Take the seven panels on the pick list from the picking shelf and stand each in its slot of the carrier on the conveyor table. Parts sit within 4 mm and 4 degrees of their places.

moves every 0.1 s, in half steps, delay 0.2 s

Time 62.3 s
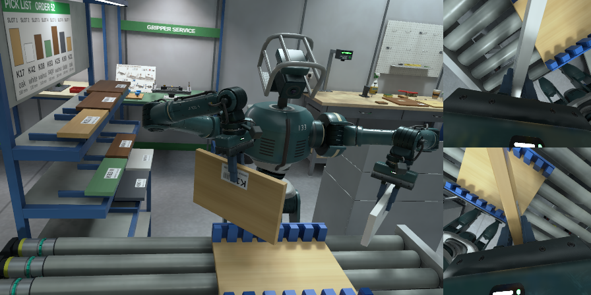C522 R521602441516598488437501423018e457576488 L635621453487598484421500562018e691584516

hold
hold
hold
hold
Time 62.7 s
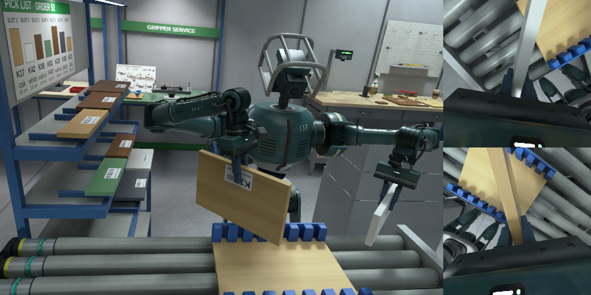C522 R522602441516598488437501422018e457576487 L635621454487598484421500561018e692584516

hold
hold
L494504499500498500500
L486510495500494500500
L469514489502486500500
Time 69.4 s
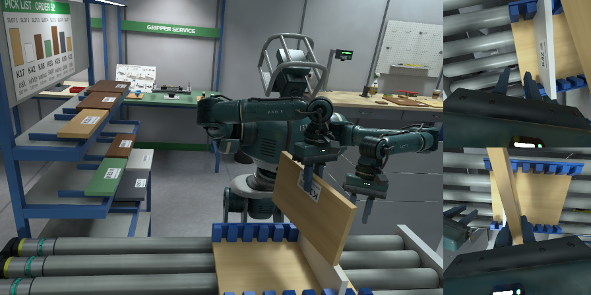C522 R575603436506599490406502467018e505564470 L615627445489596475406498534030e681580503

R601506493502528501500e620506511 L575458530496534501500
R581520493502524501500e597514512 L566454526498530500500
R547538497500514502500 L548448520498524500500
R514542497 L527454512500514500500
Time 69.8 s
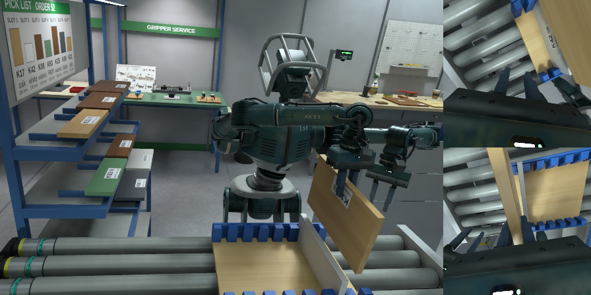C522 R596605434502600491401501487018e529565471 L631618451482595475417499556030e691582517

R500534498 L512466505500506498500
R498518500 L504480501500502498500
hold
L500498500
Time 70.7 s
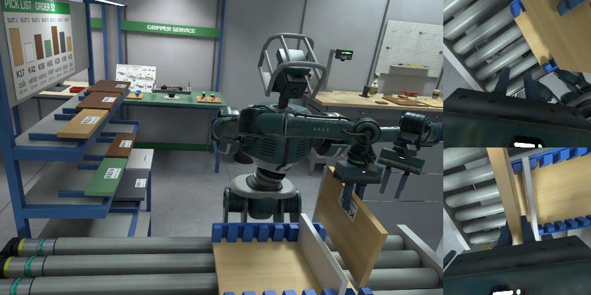C522 R598613434502600491401500489018e530569470 L635610453481595476421500561030e692581519

hold
R498510500
R498524500502502500500
R498532500
R500528498
R501524498498500500500
R501518496
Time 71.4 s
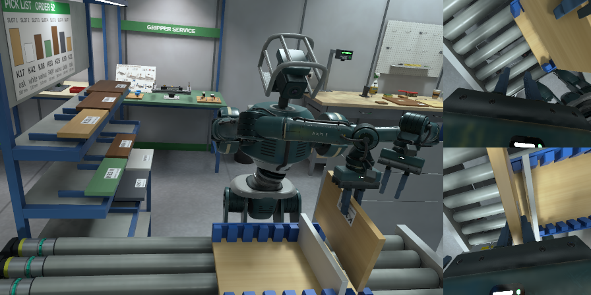C522 R598619434502600492401501490018e529572468 L635610453481595476421500561030e692581519

R500514500496500499500
R497516507496500499500e487496499
R498520509492500500500
R498522509492500500500
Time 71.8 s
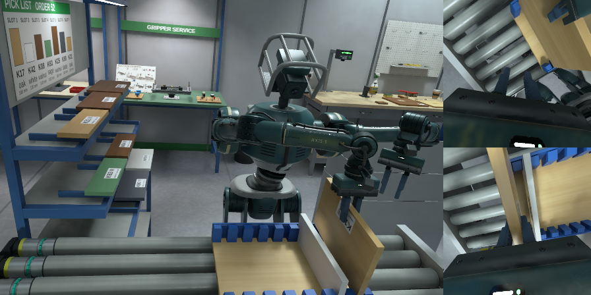C522 R598623433502599490401501489018e528573468 L635610453481595476421500561030e692581519

R498526509492500500500
R498530509494500499500
R498530509494500499500
R498524509
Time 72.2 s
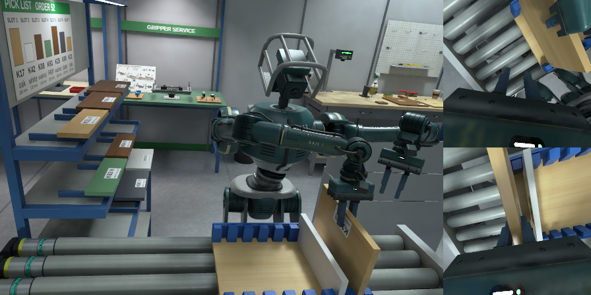C522 R598629435502599484401501489018e525574467 L635610453481595476421500561030e692581519

R499516506498500500500
R501510504
hold
hold
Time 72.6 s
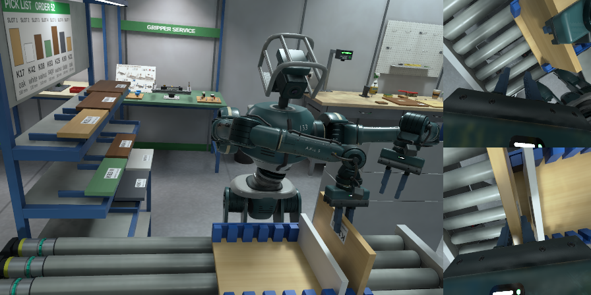C522 R598635436503598481401501489018e525575466 L635610453481595476421500561030e692581519

hold
R498502500500500500512
hold
hold
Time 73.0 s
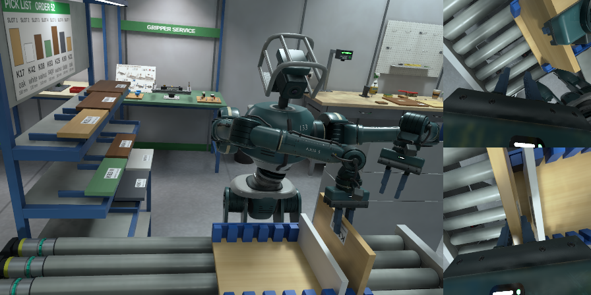C522 R598635436503598481401501489022e525575466 L635610453481595476421500561030e692581519

R500502500
R500496500
R500486500
R500468500
R500450500e502472510
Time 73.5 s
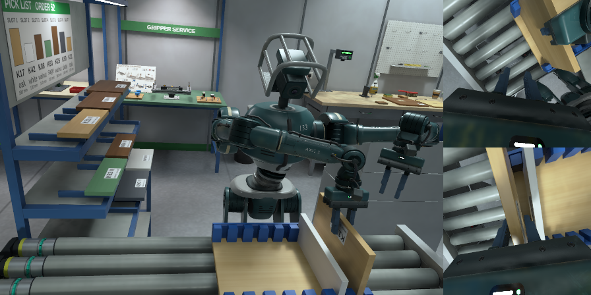C522 R598635436503598481401501489030e524575466 L635610453481595476421500561030e692581519

R490434500499496502500e495462514
R471424499495490505500
R448432496490484511500
R429450494487476515500
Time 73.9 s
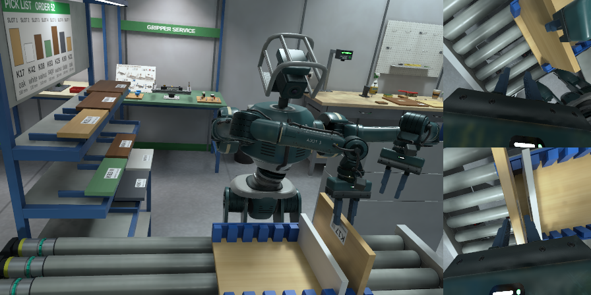C522 R596624436502598480401499487030e523568468 L635610453481595476421500561030e692581519

R421466494486472518500
R418472493484472518500e433470514
R418474493484472518500
R419476495486472518500
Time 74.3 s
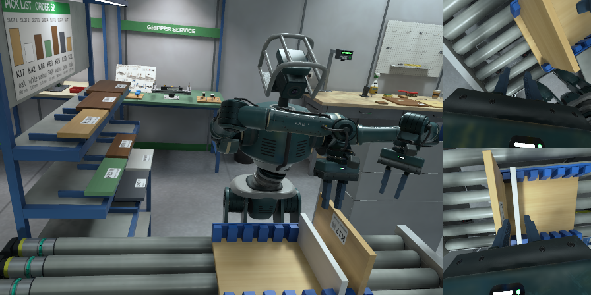C522 R582614435496596471405487471030e510562470 L635610453481595476421500561030e692581519

R418476493486472520500
R418476493484474520500
R418474493484474518500e428486527
R421474494486472518500e427490530
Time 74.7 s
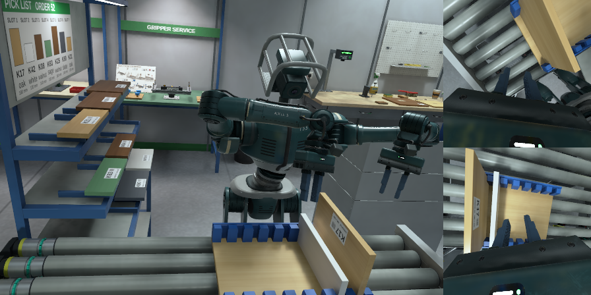C522 R565609434491591459415471455030e495559474 L635610453481595476421500561030e692581519

R421472494486472518500e425494532
R421472494484472518500e426502534
R421470494484472518500e425506538
R420468492484472518500e426510542
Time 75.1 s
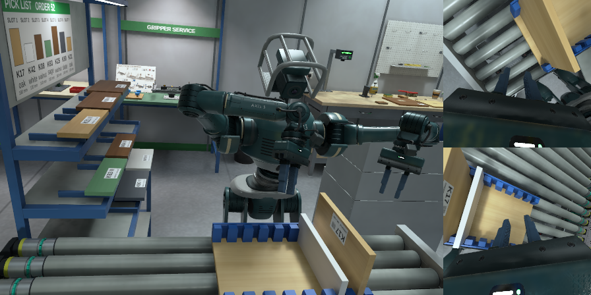C522 R548603433490584447430456444030e479558481 L635610453481595475421500561030e692581519

R420464492484474518500
R422462494486474518500
R431454496488476517500
R446450496489480515500
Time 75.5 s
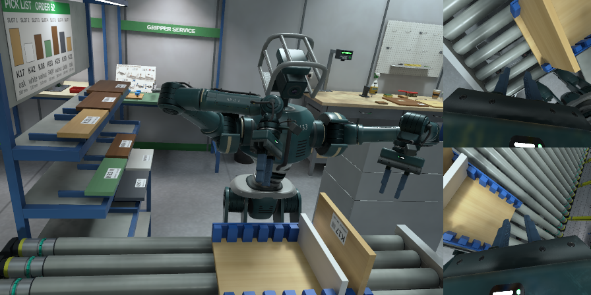C522 R532596431492576435449441438030e463561490 L635610453481595475421500561030e692581519

R464452496492488510500
R483464498
R494478499498498500500
hold
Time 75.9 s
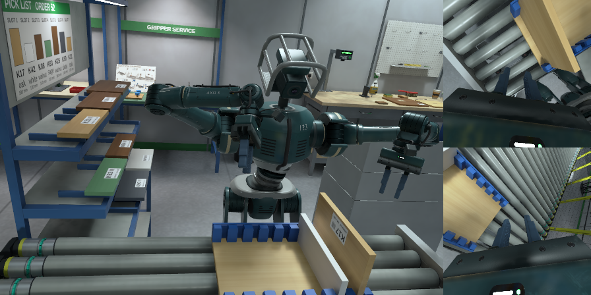C522 R522587431494570429462433436030e457563496 L635610453481595475421500561030e692581519

R500498500500500500500
hold
hold
B500500498
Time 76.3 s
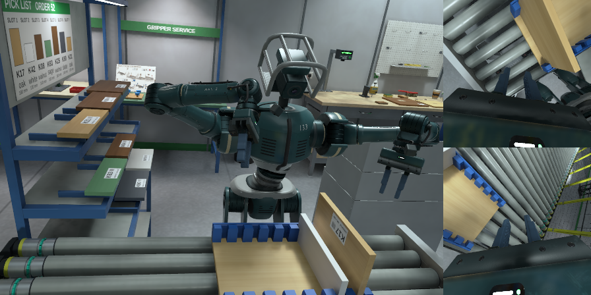C522 R521585431494570429463432436030e457563496 L635610453481595476421500561030e692581519

B500500494
B500499487
B500499480
B501499472
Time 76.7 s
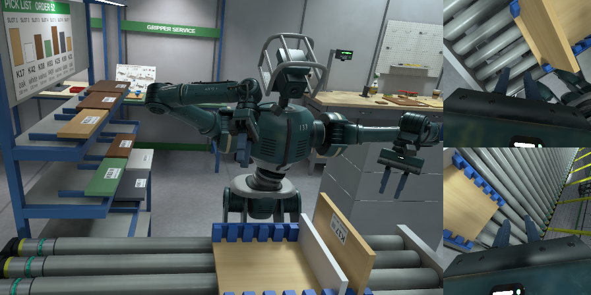C522 R520585431493570429462432437030e455563498 L634610452481595476422500562030e692581517

B501499466
B501498459
B501498453
L498500500 B501498447
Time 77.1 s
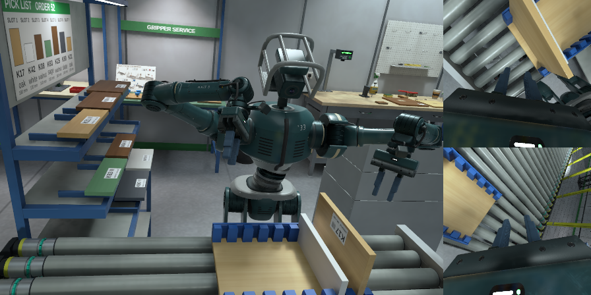C522 R509585435487570430457432440030e450563508 L624610446479595477427500569030e687581505

B501498441
B501498436
B501497432
B501497427
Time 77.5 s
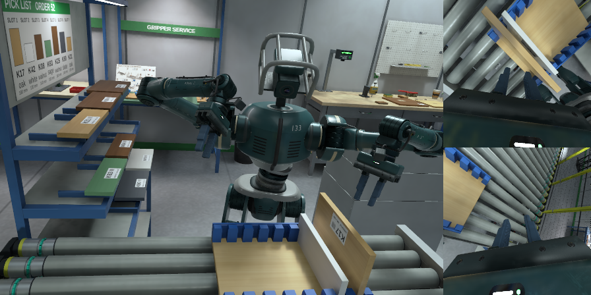C522 R489585445476570433448432448030e442563528 L605610438476595481439500579030e675581485

B501497423
B502497419
B502497417
B502497415
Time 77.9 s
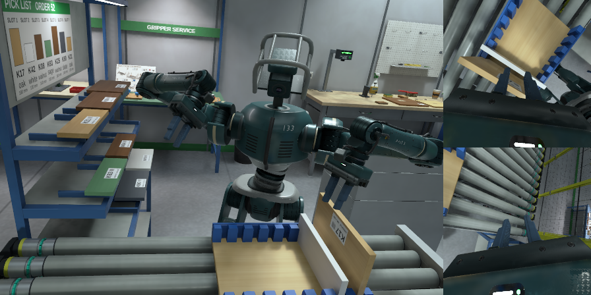C522 R466585464462570439438432460030e437563555 L577610432472595487457500590030e655581462

B501496413
B501496412
B501496412
B502497412
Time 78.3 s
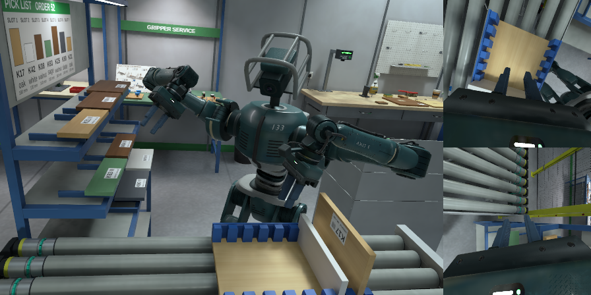C522 R444585490449570450430432477030e439563586 L544610432470595494481500598030e627581442

B502497413
B502497414
B501496416
B501496418
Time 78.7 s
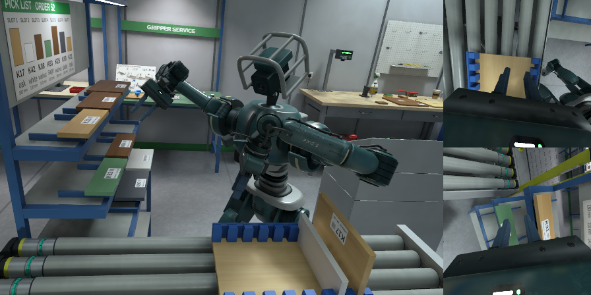C522 R430585523438570465426432495030e449563616 L512610441469595502506500600030e595581430

B501497421
B502498425
B502498429
B501497432
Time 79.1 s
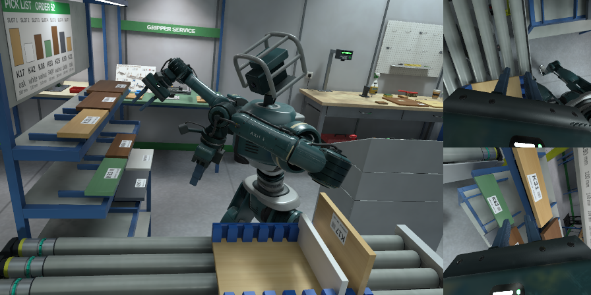C522 R424585555431570480427432513030e464563641 L485610457471595509529500596030e564581426

B501497438
B501497445
B501498450
B501499455
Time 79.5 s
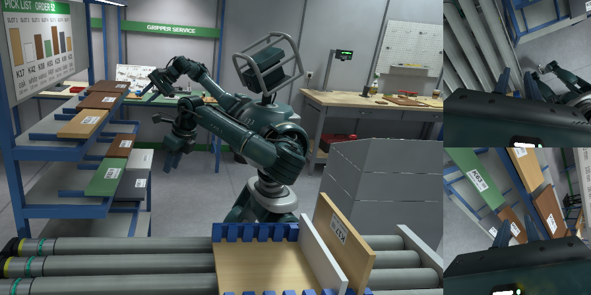C522 R425585581429570494431432526030e480563657 L466610473473595514547500588030e539581428

B501499462
B500499470
B500499476
B500499483
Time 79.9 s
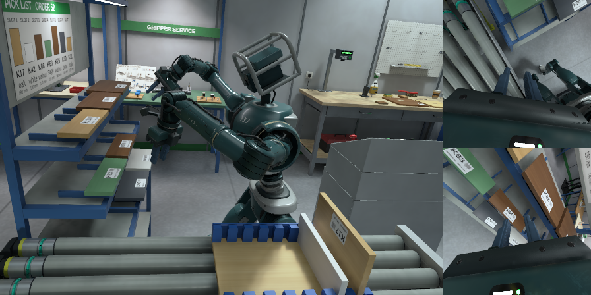C522 R428585598429570503435432534030e492563666 L456610485475595518557500582030e524581431

B501499489
hold
hold
hold
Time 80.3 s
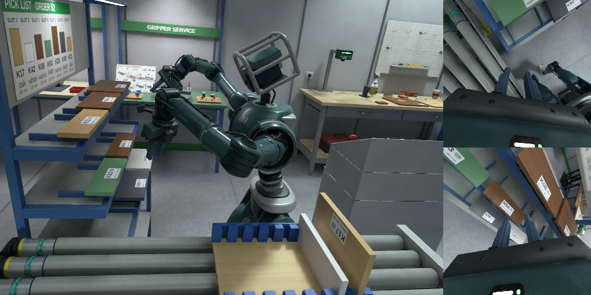C522 R430585604429570506436432537030e495563669 L452610490475595519561500579030e519581433

hold
hold
R498500490500498500500
R494500475500494502500
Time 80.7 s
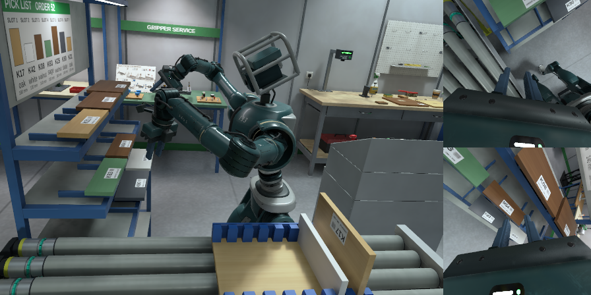C522 R430585604429570506436432537030e495563668 L452610490475595519561500579030e519581433

R488500449501488504500
R482498430501482506500
R476498407502476508500
R474498391502472510500e462480441
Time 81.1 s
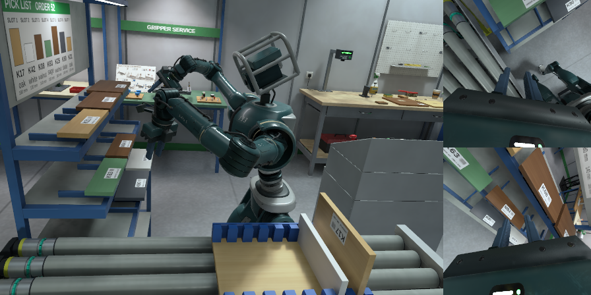C522 R428584595427568501435431532030e491561664 L452610490475595519561500579030e519581433

R472498383502470510500e462480435
R472498381500470510500e462486433
R472498383500470510500e462494433
R472498383500470510500e463498431
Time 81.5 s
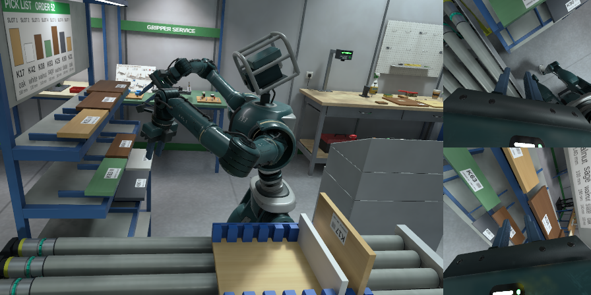C522 R422584571424563487435426517030e483557650 L452610490475595519561500579030e519581433

R474498383502470510500e467502428
R475498387502470510500e469506429
R478498398500474510500e475508436
R480498416500478508500e479508447
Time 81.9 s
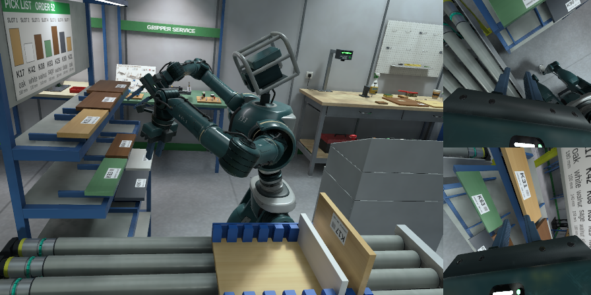C522 R416584547424559471438422503030e476557635 L452610490475595519561500579030e519581433

R486498442499484506500
R492498465501490504500
R496500484
hold
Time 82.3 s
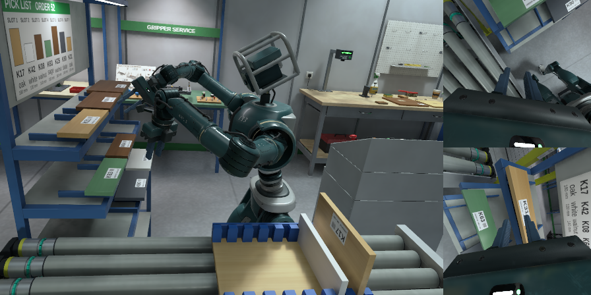C522 R413583534426556463442419495030e472559626 L452610490475595519561500579030e519581433

hold
hold
R498506500498500500500
R494516499499500502500
R487526499498500509500
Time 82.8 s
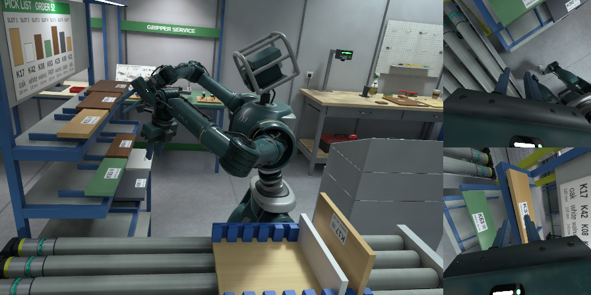C522 R413584533426555462442419495030e472559626 L452610490475595519561500579030e519581433

R483532498500500516500
R481536498498500525500
R479536497497500530500
R475534498496500534500
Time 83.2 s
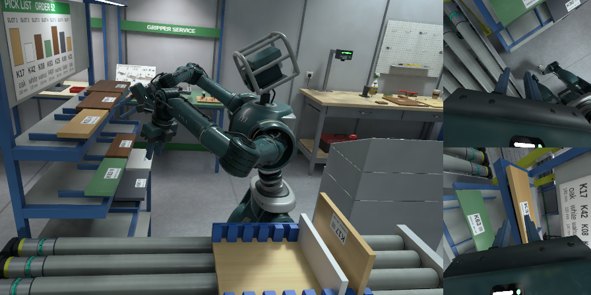C522 R410590533420547462451413496030e470562626 L452610490475595519561500579030e519581433

R472530496496500536500
R470524497497500538500e484536492
R470518495497498538500
R472514494496498536500
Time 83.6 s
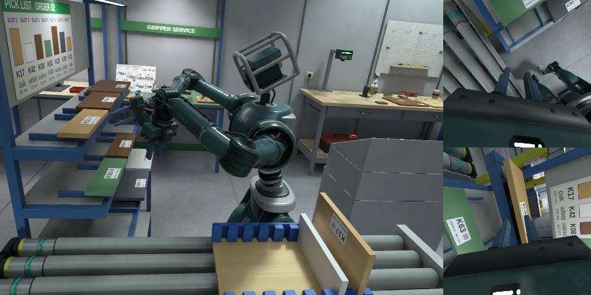C522 R404596532411525461474403498030e467570626 L452610490475595519561500579030e519581433

R472508496495500532500
R469506497497500523500
R462502497498500517500
R458500496
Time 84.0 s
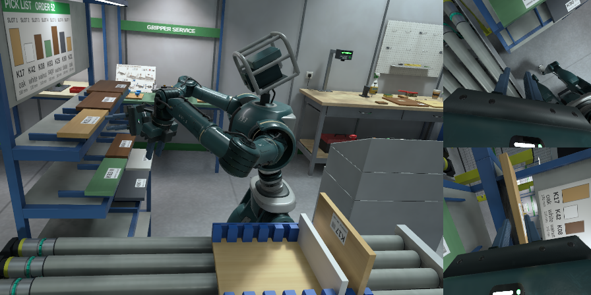C522 R398599531408504460496400500030e464578624 L452610490475595519561500579030e519581433

R454502495e496508482
R452500495
R454500496
R464500496
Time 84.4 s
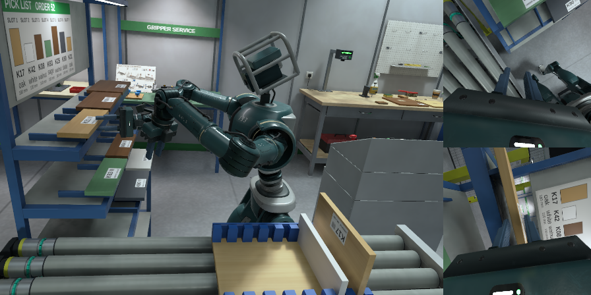C522 R389599530408500460500400501030e463581621 L452610490475595519561500579030e519581433

R477500497
R489500498
hold
R500498500
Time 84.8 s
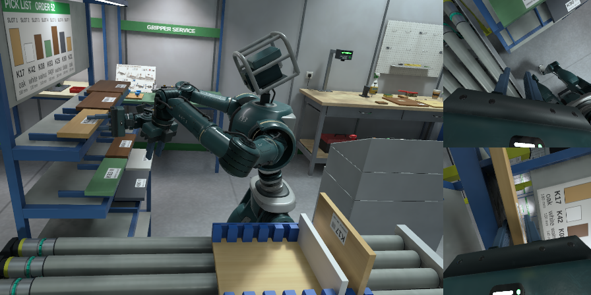C522 R383599530408500460499400501030e462582618 L452610490475595519561500579030e519581433

hold
hold
hold
R500500500500500500478
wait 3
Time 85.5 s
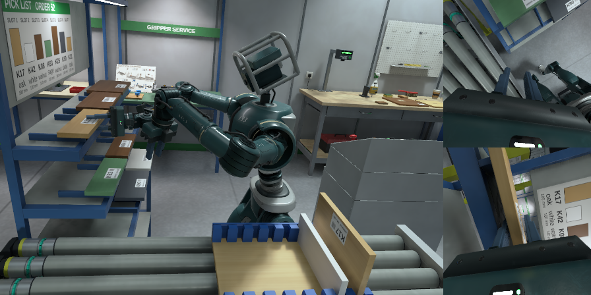C522 R383599530408500460499400501023e462582618 L452610490475595519561500579030e519581433

hold
hold
R504494501
R509486502
R523472503
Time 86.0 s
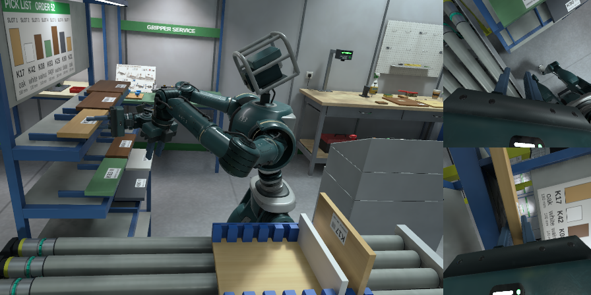C522 R383599530408501460499400501018e462582619 L452610490475595519561500579030e519581433

R541460507500502500500
R560458512500506492500e517448519
R570466518501510479500
R572478520503514470500
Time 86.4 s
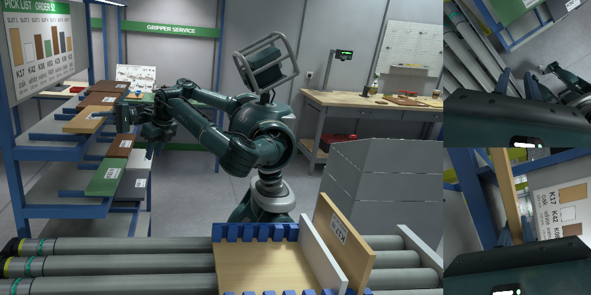C522 R391593531408503462496400501018e464576622 L452610490476595519561500579030e519581433

R564490520502516467500
R554500520500518467500
R550504521500518465500
R548504522498516466500e514470499
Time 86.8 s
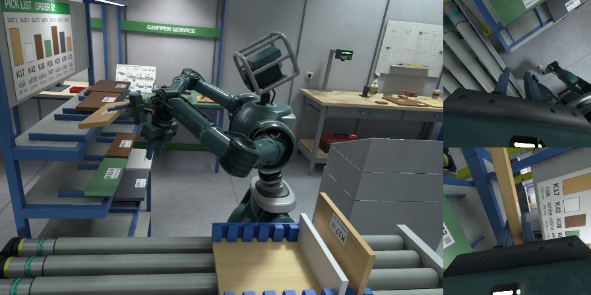C522 R404590535407525472474404502018e468566623 L452610490475595519561500579030e519581433

R551506523496516466500
R549508525496518466500
R550510527496518466500
R548510530494516466500
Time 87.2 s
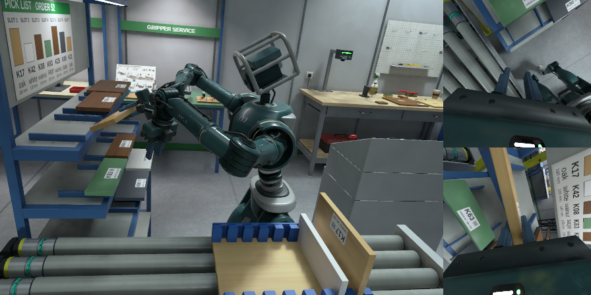C522 R415592540414547483451413508018e470561624 L452610490475595519561500579030e519581433

R549514534492516467500
R548516536492518467500
R546516537490518467500e505498521
R544518539488518468500e507502529
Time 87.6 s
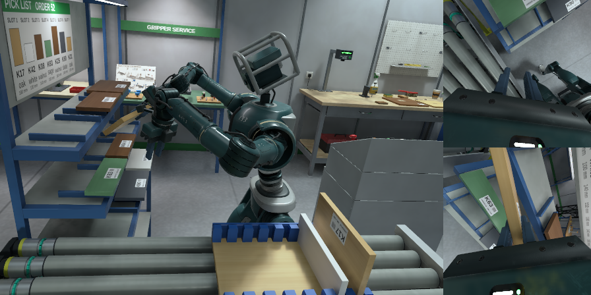C522 R425595547426566490433428519018e471561627 L452610490475595519561500579030e519581433

R543520543488518468500e504508536
R542522546488518466500e503514538
R538524547486518466500e502518545
R534524549486516468500e506522550
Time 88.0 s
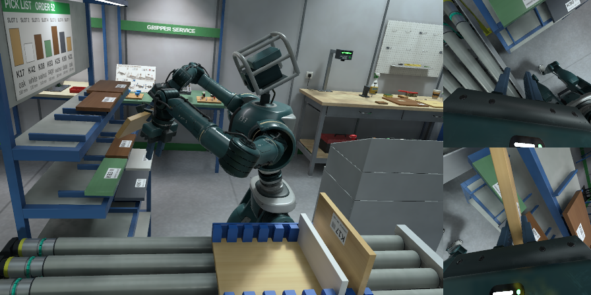C522 R434599555442581492422448534018e472562634 L452610490475595519561500579030e519581433

R531526552484516469500e509526555
R528528557484518469500
R523528562483518471500
R519532572483516471500
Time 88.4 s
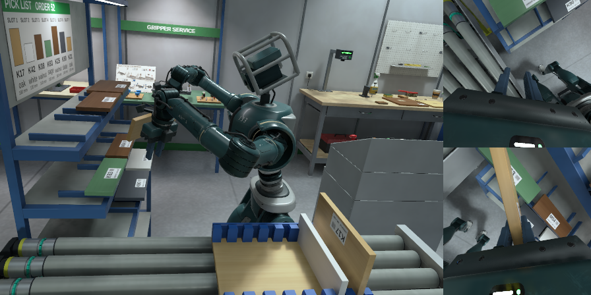C522 R440605566461591488417471548018e474567645 L452610490475595519561500579030e519581433

R513538583481516474500
R503542592484514477500
R494542598488510482500e552546580
R489540593493508487500e551540568
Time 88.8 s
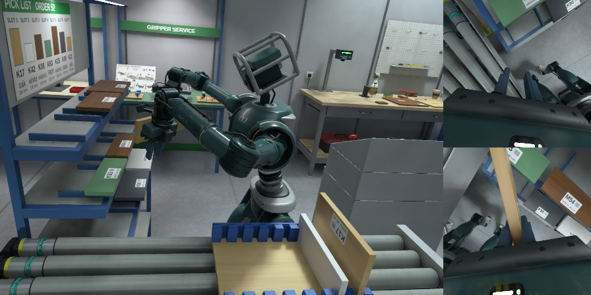C522 R443613583476595479420493560018e480578662 L452610490475595519561500579030e519581433

R485532577497504495500e542530550
R487524559500502498500e530522532
R489514540e521512520
R493508522
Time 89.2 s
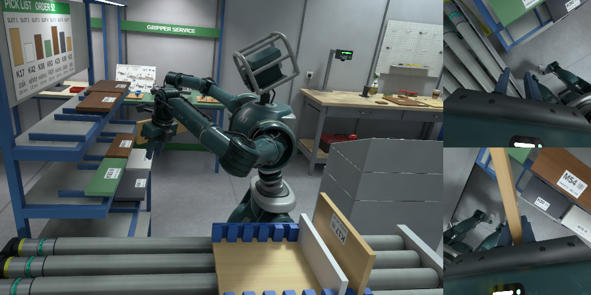C522 R440620599481595476422500562018e490585674 L452610490475595519561500579030e519581433

hold
hold
hold
hold
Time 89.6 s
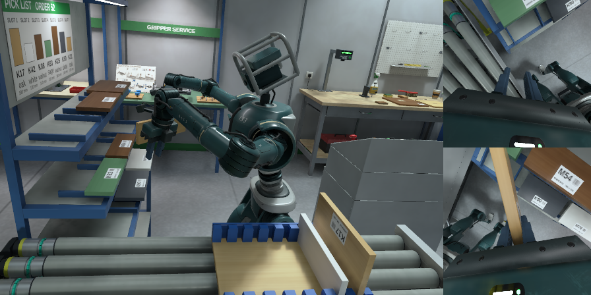C522 R439621602481595476422500563018e491586675 L452610490475595519561500579030e519581433

hold
B500500504
B501500510
B501499517
B502499524
B502498531
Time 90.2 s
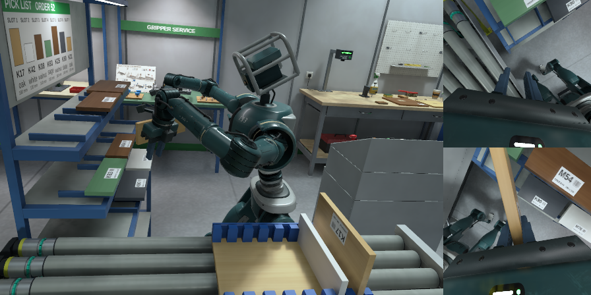C522 R439621600482595476421500561018e488586674 L453610489475595518560500580030e522581432

B503498538
B503498544
B504498550
B504497556
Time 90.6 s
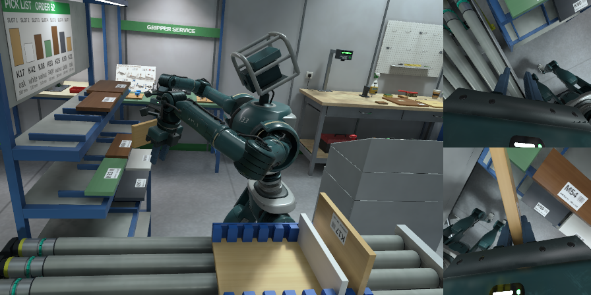C522 R434621589484595474415500553018e475586666 L459610480473595516552500586030e534581430

B504497562
B505497567
B505497571
B506496576
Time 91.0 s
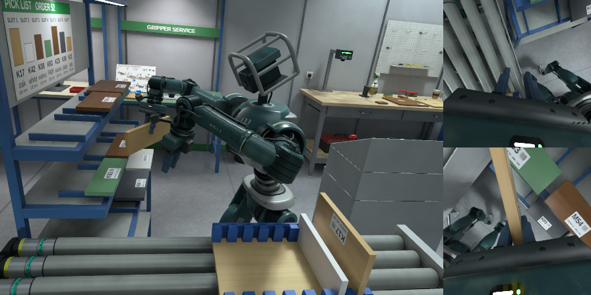C522 R429621569488595472408500539018e456586651 L472610465471595511537500593030e555581428

B506496580
B506496583
B506496583
B506496585
